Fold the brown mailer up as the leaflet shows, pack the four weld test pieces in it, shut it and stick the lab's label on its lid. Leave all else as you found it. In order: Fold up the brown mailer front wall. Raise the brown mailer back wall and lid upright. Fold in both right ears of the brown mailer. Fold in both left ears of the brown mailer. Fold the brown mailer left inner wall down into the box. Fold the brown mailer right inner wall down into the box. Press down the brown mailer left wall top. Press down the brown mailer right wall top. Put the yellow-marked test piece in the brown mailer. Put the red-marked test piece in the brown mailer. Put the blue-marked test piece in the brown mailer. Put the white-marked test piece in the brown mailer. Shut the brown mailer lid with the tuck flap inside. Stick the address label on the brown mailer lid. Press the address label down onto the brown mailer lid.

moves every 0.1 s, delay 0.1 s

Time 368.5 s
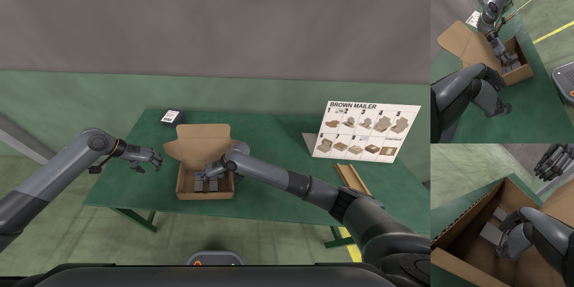C549 R498661329500600500400500498036t517519623i526572625m506572624r486542557e591601278 L433630326500600500404500473040t516482624i526425625m506425624r485425621e380587239 E500549

Rt500499500i500503500m500503500
Rt500497500i500505500m500504500
R500500500t500495500i501507500m500505500r500499504
Rt500496500i500504500m500503500r500499505
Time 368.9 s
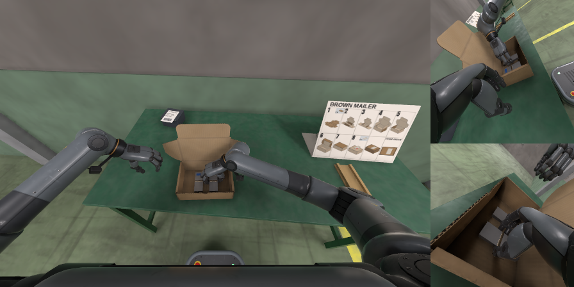C549 R498661329501600500400501498042t517517623i526576625m506576624r486542557e591601278 L433630326500600500404500473040t516482624i526425625m506425624r485425621e380587239 E500549

Rt500498500m500502500r500500506
Rr500499506
Rr500499505
hold
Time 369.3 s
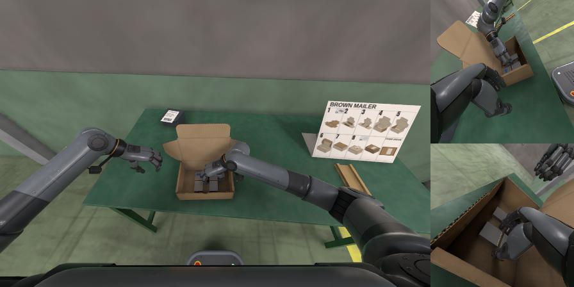C549 R498661329501600500400501498048t517514623i527579625m506579624r487541564e591601278 L433630326500600500404500473040t516482624i526425625m506425624r485425621e380587239 E500549

hold
R500492500r500500501e500493500 L499494501500497500500t500503500i500496500m500496500r500496500e500493499
R500484500 L499489503500495500500t500508500i501492500m500492500r499492500
R500481500 L498487503500494500500
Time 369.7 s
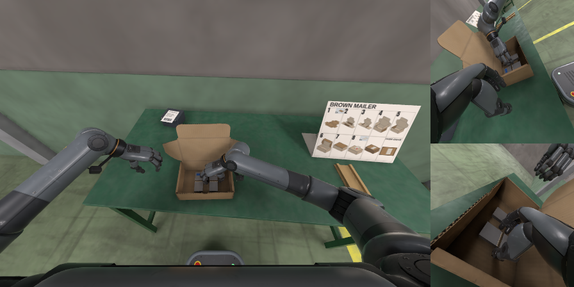C549 R498661329500600500400500498048t517514623i526579625m506579624r487540566e592600278 L433630326500600499405500470043t516483624i526423625m506423625r485423621e380587238 E500549

R500481500 L498487502500494500500
R500473501500501501500 L499486503501494500500
R500465500500502501500 L499486504501494500500
R502462499500502500500 L498486503500494500500
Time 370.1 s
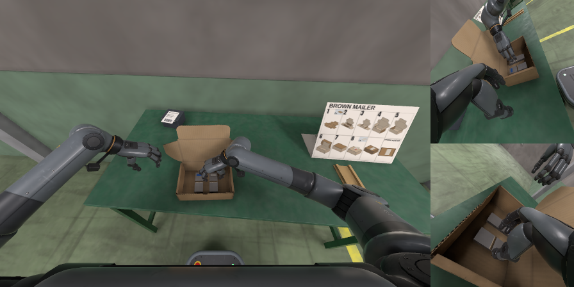C549 R498650329500600500400500499048t517514623i526579625m506579624r487540567e594597279 L432624328500600500408501461056t516490624i527417625m506417624r484417621e379585238 E500549

R503463500500503500500 L498486503500494500500
R500471500500508500500 L498486503500494500500
R499479500500513501500 L499487504500494500500
R498483500500515502500 L500487506499494501500
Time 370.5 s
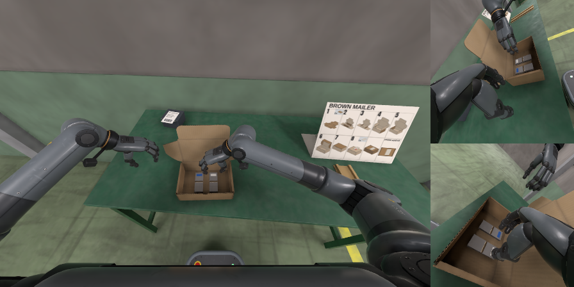C549 R499636329500600500400500508048t517514623i526579625m506579624r487540567e597595280 L431618329500600500412500453056t516490624i527417625m506417624r484417621e379584238 E500549

R499483501500515501500 L502487508499493501500
R499483500500515501500 L504487509499493501500
R499484499500515501500 L505488508499494502500
R499484499501515501500 L504488508499494502500
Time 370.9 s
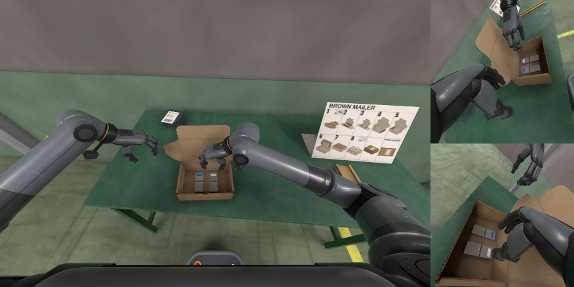C549 R498629329498600501405497531048t517514623i526579625m506579624r487540567e598596277 L432613333499600498417498445056t516490624i527417625m506417624r484417621e378582242 E500549

R498483499501515502500 L503488508499494501500
R497483500500515502500 L502488509499493501500
R497484500500515501500 L502488509499493502500
R497484501501514501500 L503488509499494502500
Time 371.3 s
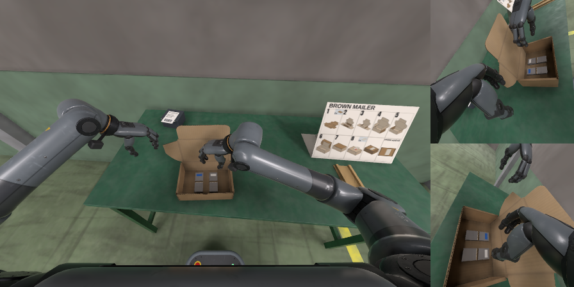C549 R497621329496600502415495552048t517514623i526579625m506579624r487540567e597598276 L433608336497600496423495437056t516490624i527417625m506417624r484417621e378579247 E500549

R498485501502514501500 L503488509499494501500
R498485501503514502500 L503488508499493501500
R498484501503514502500 L504489508499494502500
R498484502502514501500 L506494509498495502500
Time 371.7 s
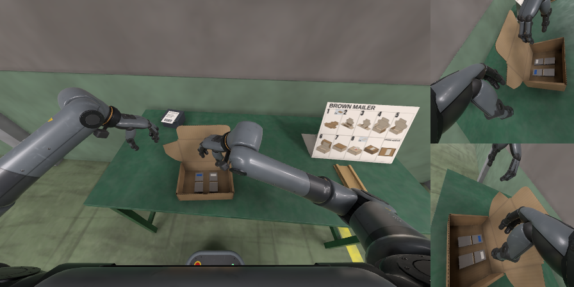C549 R496615330494600506428491569048t517514623i526579625m506579624r487540567e594600276 L435602340495600494430492429056t516490624i527417625m506417624r484417621e378577253 E500549

R498485502502514501500 L509499512497496502500
R498485502502514501500 L511501513497496502500
R497485502502514502500 L511501513497496502500
R497485502502514502500 L511501512497496502500
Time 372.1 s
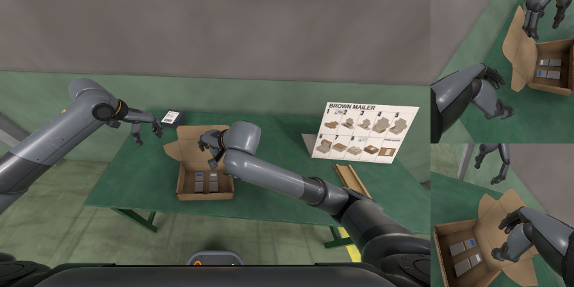C549 R495608331494599510445488582048t517514623i526579625m506579624r487540567e589602279 L439602345492599489435486426056t516490624i527417625m506417624r484417621e381576261 E500549

R497484501502514501500 L510501512497497502500
R498484501503514501500 L510501511497497502500
R498485502503514501500 L509502511497496502500
R497483505503514501500 L509502512496496501500
